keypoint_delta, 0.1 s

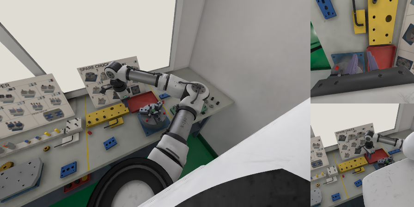R -184 476 419, 0 100 0, -56 0 83, 28. Base. Head -26 49. Camera 1477, 0 75 66, 100 0 0

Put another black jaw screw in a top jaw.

R459508496499500500499500500 B500500500
